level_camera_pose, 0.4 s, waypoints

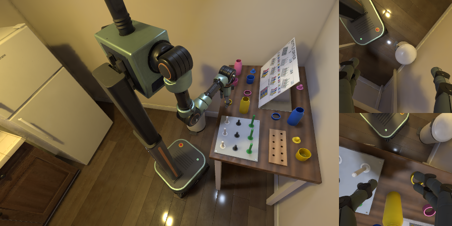R 169 868 723, -2 100 1, -3 -1 100, 66, tips 0 -42 146, 12 41 147, -12 41 147. L -195 841 1048, 0 100 -1, -22 1 98, 126, tips 0 75 145, 12 -74 147, -12 -74 147. Base. Camera 994, -18 77 61, 97 23 0
R542717431498600501497499600066t500500500i500500500m500500500 L451710512500600499478501598126t500500500i500500500m500500500 B500500500

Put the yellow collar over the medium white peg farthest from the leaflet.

R550724442496600504497496600066
